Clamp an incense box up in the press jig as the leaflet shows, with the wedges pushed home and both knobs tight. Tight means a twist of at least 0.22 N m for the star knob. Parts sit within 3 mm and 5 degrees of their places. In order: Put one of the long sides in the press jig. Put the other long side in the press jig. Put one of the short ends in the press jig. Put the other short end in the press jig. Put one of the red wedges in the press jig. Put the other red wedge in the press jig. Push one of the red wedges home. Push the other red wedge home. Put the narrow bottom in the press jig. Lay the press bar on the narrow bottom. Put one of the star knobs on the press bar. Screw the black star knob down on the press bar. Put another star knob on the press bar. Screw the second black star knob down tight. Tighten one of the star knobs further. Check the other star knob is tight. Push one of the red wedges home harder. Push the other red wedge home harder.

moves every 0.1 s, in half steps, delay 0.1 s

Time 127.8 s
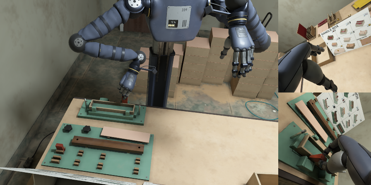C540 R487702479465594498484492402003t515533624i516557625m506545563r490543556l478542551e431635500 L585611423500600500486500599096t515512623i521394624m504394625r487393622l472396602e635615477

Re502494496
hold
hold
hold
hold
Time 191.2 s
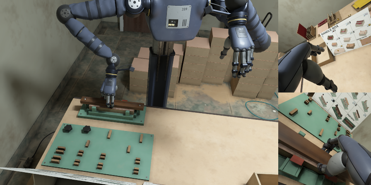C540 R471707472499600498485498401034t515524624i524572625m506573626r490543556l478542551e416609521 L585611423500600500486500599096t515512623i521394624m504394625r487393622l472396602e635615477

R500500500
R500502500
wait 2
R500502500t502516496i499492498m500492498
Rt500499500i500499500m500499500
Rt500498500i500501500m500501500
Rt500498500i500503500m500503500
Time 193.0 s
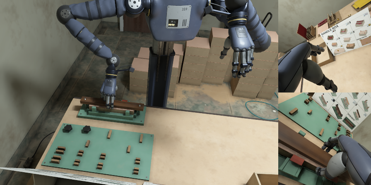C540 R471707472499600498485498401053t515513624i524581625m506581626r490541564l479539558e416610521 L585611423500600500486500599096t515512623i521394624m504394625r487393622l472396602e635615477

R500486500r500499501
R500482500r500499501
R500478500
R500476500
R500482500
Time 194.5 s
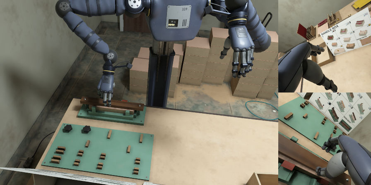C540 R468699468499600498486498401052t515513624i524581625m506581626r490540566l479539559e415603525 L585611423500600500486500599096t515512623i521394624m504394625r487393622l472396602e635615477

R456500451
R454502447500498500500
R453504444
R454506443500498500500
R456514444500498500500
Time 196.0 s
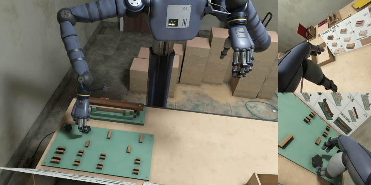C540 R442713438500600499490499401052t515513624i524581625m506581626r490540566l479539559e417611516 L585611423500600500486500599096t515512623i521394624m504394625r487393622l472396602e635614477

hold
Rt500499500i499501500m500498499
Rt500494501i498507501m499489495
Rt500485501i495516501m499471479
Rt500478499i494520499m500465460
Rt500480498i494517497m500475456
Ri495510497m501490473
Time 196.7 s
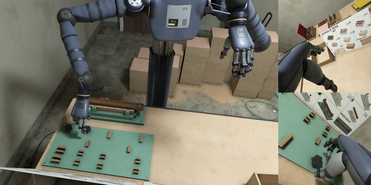C540 R442713438499600499490499401059t515500625i520596626m505553605r490540566l479539559e417611516 L585611423500600500486500599096t515512623i521394624m504394625r487393622l472396602e635614477

Rm501498490
Rm500500495
hold
hold
hold
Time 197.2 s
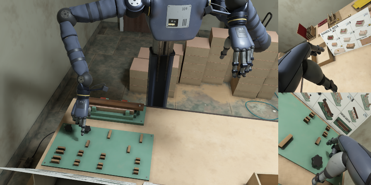C540 R442713438499600499490499401072t515488623i515606623m506543575r490540566l479539559e417611516 L585611423500600500486500599096t515512623i521394624m504394625r487393622l472396602e635614477

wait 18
Rt500503501i500497501
R500504504t500514502i500485502
R499506506t500516502i500482502
R500510504
R501514503t500509499i500489500
R501518503t500508499i500489500
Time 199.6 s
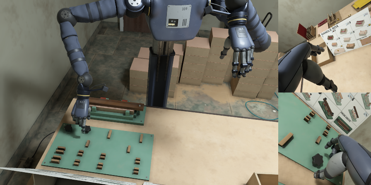C540 R442714439499600499490499401048t515503625i515589626m506543574r490540566l479539559e417612516 L585611423500600500486500599096t515512623i521394624m504394625r487393622l472396602e635614477

R499520502t500510500i500489500
R499520502t500510500i500496500
R500518500t500504500i500497500
R500514500t500502500
R500510500t500498500
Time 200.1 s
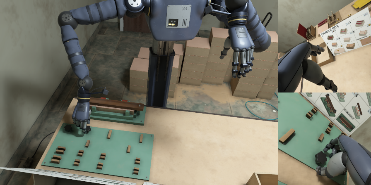C540 R442719439500600499490499401030t515515625i515578626m506543574r490540566l479539559e418615515 L585611423500600500486500599096t515512623i521394624m504394625r487393622l472396602e635614477

Rt500504499i500494499m500500499r500500499l500500499
Rt500503500i500499500m500500501r500500501l501500500
Rt500504500i500496500m501500500r500501500
R501500503m500500501r500500501l500500501
Rt500504500
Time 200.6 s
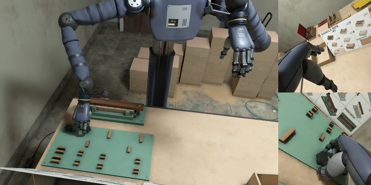C540 R442721439499600499490499401026t515518624i515575626m506543574r490540566l479539559e419616514 L585611423500600500486500599096t515512623i521394624m504394625r487393622l472396602e635614477

R500500500i500497500
Rt500508499i500492499m500500498r500500498l500500498
Rt500501500i500498500m500501500r500500499l501500500
Rt500501500i500501500r500501500
Rt500503499i500496499r500500501
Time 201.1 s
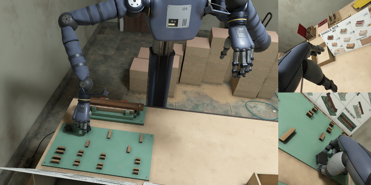C540 R442721439499600499490499401020t515522624i515571626m506543573r490540565l479539559e419616514 L585611423500600500486500599096t515512623i521394624m504394625r487393622l472396602e635614477

Rt501508499i501491498m500500498r500500498l500501498
Rt500510498i501488497m500500497r500500497l500500497
Ri501490498m500500497
Rm500500497r500500497l500500497
Rt501510498m500500497r500500497
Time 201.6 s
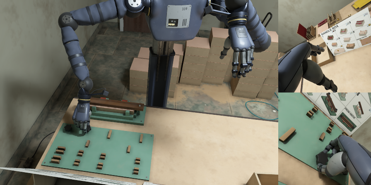C540 R442721439499600499490499401019t515523624i515569625m506544571r490540563l479539557e419616514 L585611423500600500486500599096t515512623i521394624m504394625r487393622l472396602e635614477

Rm500500497l501501498
Rm500500497r500500497l501501498
hold
R500498500t501509498i501490498m500500497r500501497l500500498
R500496500
R500492500m500500497r500501498l500501498
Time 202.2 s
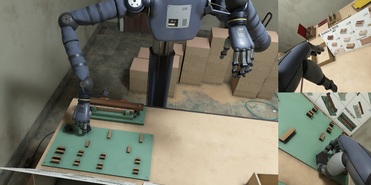C540 R442721439499600499490499401018t515523624i515569625m506544566r490540559l479540553e419616514 L585611423500600500486500599096t515512623i521394624m504394625r487393622l472396602e635614477

R500490500
R500486500
R499482502m500501499r499501499l499501499
R503476504
R510470503
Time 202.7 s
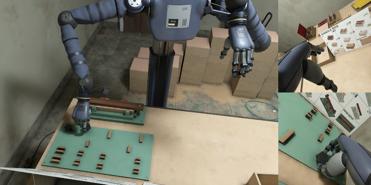C540 R442718439499600499490499401018t515523624i515569625m506544563r490542557l479541551e418614515 L585611423500600500486500599096t515512623i521394624m504394625r487393622l472396602e635614477

R515466506
R518466510
R525464512
R534460512
R546462516500498500500
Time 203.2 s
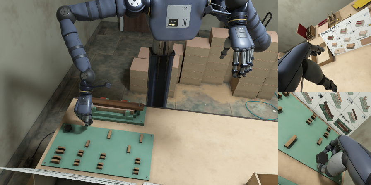C540 R446709441499600499490499401019t515523624i515569625m506545563r490542556l478542551e416609518 L585611423500600500486500599096t515512623i521394624m504394625r487393622l472396602e635614477

R555464521500496500500
R562472525500494500500
R567482528501494498500
R569488529501494498500
R570490527500494500500
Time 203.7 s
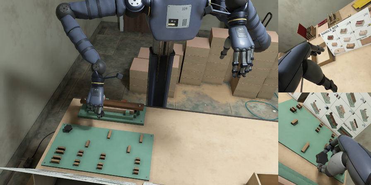C540 R461700447500600499493499400019t515523624i515569625m506545562r490542556l478542551e416607520 L585611423500600500486500599096t515512623i521394624m504394625r487393622l472396602e635614477

R570490527500492500500
R569490529500492500500
R569490529500492500500
R567490528500494500500
R567490528500494500500e514524471
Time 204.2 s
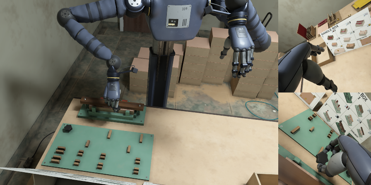C540 R480697454500600499500499400019t515523624i515569625m506545562r490542556l478542551e418612516 L585611423500600500486500599096t515512623i521394624m504394625r487393622l472396602e635614477

R567490528501494498500
R566492525
R562498528500498500500
R553502527t500509498r500501500
R543506526500498500500
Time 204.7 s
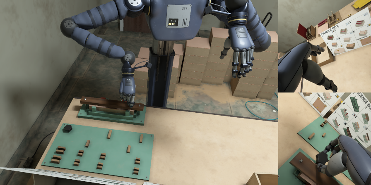C540 R498695461500600499504499400019t515523624i515569625m506545562r490542556l478542551e422621507 L585611423500600500486500599096t515512623i521394624m504394625r487393622l472396602e635614477

R534508521
R526508519e518522480
R520506513
R512504507
hold
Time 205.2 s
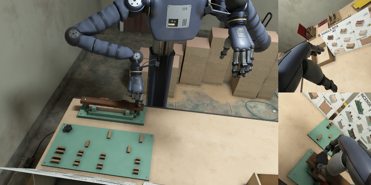C540 R507697467500600498505498400019t515523624i515569625m506545562r490543556l478542551e427629502 L585611423500600500486500599096t515512623i521394624m504394625r487393622l472396602e635614477

hold
hold
R500502500
R500506500
R499508502
R499508502
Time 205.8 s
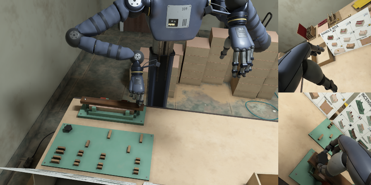C540 R507698467500600499505499400019t515523624i515569625m506545562r490543556l478542551e428629502 L585611423500600500486500599096t515512623i521394624m504394625r487393622l472396602e635614477

R500506500
R500504500
hold
R500502500
R500498500
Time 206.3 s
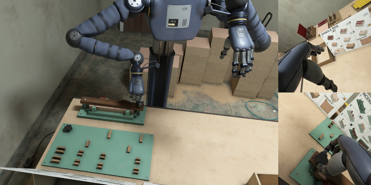C540 R507700467500600499505499400019t515523624i515569625m506545562r490543556l478542551e428630502 L585611423500600500486500599096t515512623i521394624m504394625r487393622l472396602e635614477

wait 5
Rt501508499i501493499m500500501r500500501l500500501
Rt500498500i500502500m500500502
Rt499495500i500505500m500500503r500499502l500499502
R500500500t494496500i505504500r500499502
Rt487500500i513500500m500500502r500499503l501499502
Rt482506500i518494500m500500502
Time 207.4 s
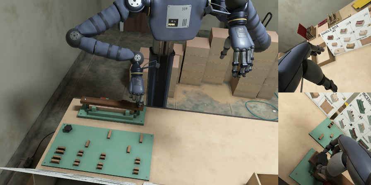C540 R507699467500600499505499400025t514519624i516573625m506545565r490542558l477541552e428630502 L585611423500600500486500599096t515512623i521394624m504394625r487393622l472396602e635614477

Rt484509500i515491500
Rt492510500i506491500m500500502r500500501l500500501
Rt502511500i499490499r500500501
Rt508512500i494489498l500500501
Rt510507500r500500501
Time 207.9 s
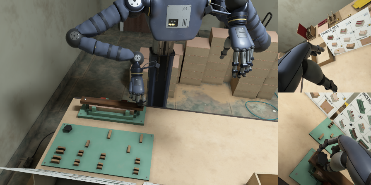C540 R507700467500600499505499400010t495529624i534564626m506545568r490542560l478541554e428630502 L585611423500600500486500599096t515512623i521394624m504394625r487393622l472396602e635614477

Ri494492498
Rt509504499i493493497m500500501
Rt510504499i492493497
Rt511504499i491494497r500500501
Rt512505498i491493497l500500501
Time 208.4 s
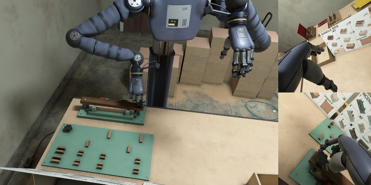C540 R507700467500600499505499400011t500529624i530564626m506545569r490542561l478541555e428630502 L585611423500600500486500599096t515512623i521394624m504394625r487393622l472396602e635614477

Rt513506498i491493497
Rt512507498i492492497
Rt511509498i494491498
Rt505499500i495500500
Rt503497500i497503500
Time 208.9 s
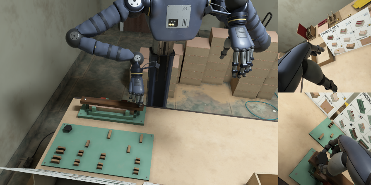C540 R507700467500600499505499400019t512523624i517569625m506545569r490542562l478541556e428630502 L585611423500600500486500599096t515512623i521394624m504394625r487393622l472396602e635614477

Rt502495500i499504500
Rt498496500i503503500
Rt490499500i510500500
Rt483505500i516495500
Rt482509500i517492500
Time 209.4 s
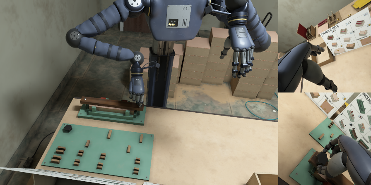C540 R507700467500600499505499400026t512518624i519573626m506545569r490542562l478541556e428630502 L585611423500600500486500599096t515512623i521394624m504394625r487393622l472396602e635614477

Rt489510500i510491500
Rt499511500i502491499
Rt506511500i495489498
Rt509511499i493489497
Rt509506500i493491498
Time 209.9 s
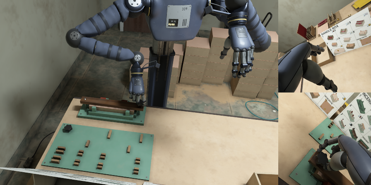C540 R507700467500600499505499400009t496530624i534563626m506545569r490542562l478541556e428630502 L585611423500600500486500599096t515512623i521394624m504394625r487393622l472396602e635614477

Rt509505500i493492498
Rt510504499i492493497
Rt511505499i491493497
Rt512504499i491493497
Rt512505498i491492497
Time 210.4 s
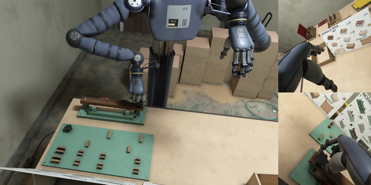C540 R507700467500600499505498400012t502528624i529566626m506545569r490542562l478541556e428630502 L585611423500600500486500599096t515512623i521394624m504394625r487393622l472396602e635614477

Rt512507498i492492497
Rt511508497i493491497
Rt509509498
Rt503498500i497501500
Rt501495500i499504500
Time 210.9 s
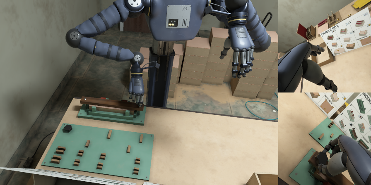C540 R507700467500600499505499400018t514524624i516569625m506545569r490542562l478541556e428630502 L585611423500600500486500599096t515512623i521394624m504394625r487393622l472396602e635614477

Rt499495500i500504500
Rt494497500i507502500
Rt486502500i514497500
Rt482507500i518493500
Rt485510500i513491500
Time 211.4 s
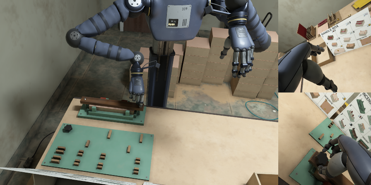C540 R507700467500600499505499400025t509519624i522573626m506545569r490542562l478541556e428630502 L585611423500600500486500599096t515512623i521394624m504394625r487393622l472396602e635614477

Rt494510500i505491500
Rt503511499i497490498
Rt508511499i493488497
Rt509507500i493490497
Rt509505500
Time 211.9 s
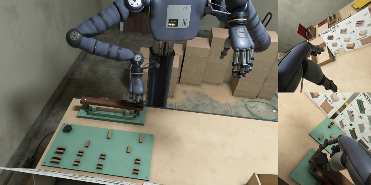C540 R507700467500600499505499400008t496531624i534563625m506545569r490542562l478541556e428630502 L585611423500600500486500599096t515512623i521394624m504394625r487393622l472396602e635614477

Rt511505500i493492497
Rt511505499i491492497
Rt512505499i490493497
Rt512505498i490492497
Rt513506498i491491497
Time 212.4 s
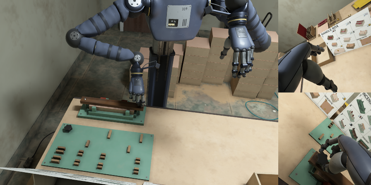C540 R507700467500600499505499400014t502527624i527567626m506545569r490542562l478541556e428630502 L585611423500600500486500599096t515512623i521394624m504394625r487393622l472396602e635614477

Rt512508498i492490497
Rt510509498i494490497
Rt504499500i496500500
Rt502496500i499503500
Rt501495500i500504500
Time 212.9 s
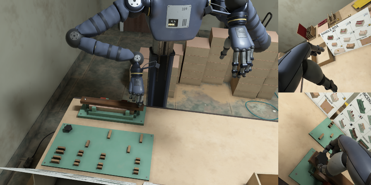C540 R507700467500600499505499400019t514523624i515570625m506545569r490542562l478541556e428630502 L585611423500600500486500599096t515512623i521394624m504394625r487393622l472396602e635614477

Rt497497500i505502500
Rt489500500i511499500
Rt482506500i517494500
Rt482509500i515491500
Rt490510500i508491500
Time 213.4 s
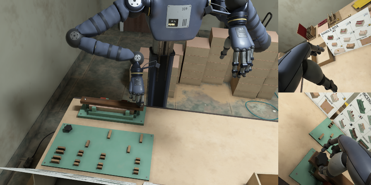C540 R507700467500600499505499400023t505520624i526572626m506545569r490542562l478541556e428630502 L585611423500600500486500599096t515512623i521394624m504394625r487393622l472396602e635614477

Rt500511500i500490499
Rt508512499i495489497
Rt509510499i493488497
Rt510506500i494491498
Rt510505500i493492498
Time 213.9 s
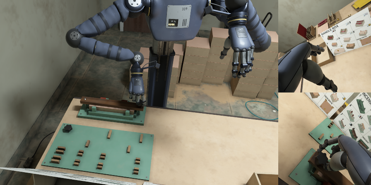C540 R507700467500600499505499400008t496531624i534563625m506545569r490542562l478541556e428630502 L585611423500600500486500599096t515512623i521394624m504394625r487393622l472396602e635614477

Rt511504500i492492497
Rt513505499i491493497
Rt513505499i490492497
Rt514506498i490492497
Rt513508498i491491497
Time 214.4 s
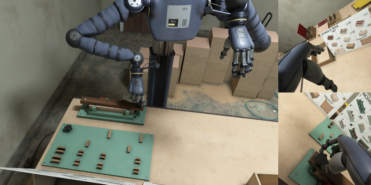C540 R507700467500600498505498400015t502526624i526568626m506545569r490542562l478541556e428630502 L585611423500600500486500599096t515512623i521394624m504394625r487393622l472396602e635614477

Rt512509498i493490497
Rt510510498
Rt505498500i498501500
Rt503496500i500504500
Rt500496500i502504500
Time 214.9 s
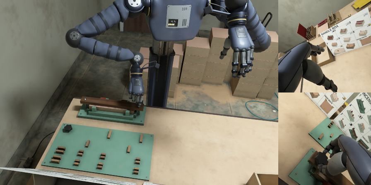C540 R507700467500600499505499400020t513522624i515570625m506545569r490542562l478541556e428630502 L584611423500600500486500599096t515512623i521394624m504394625r487393622l472396602e635614477

Rt493499500i509501500
Rt485504500i515496500
Rt482508500i518491500
Rt487510500i512491500
Rt496510499i503491499
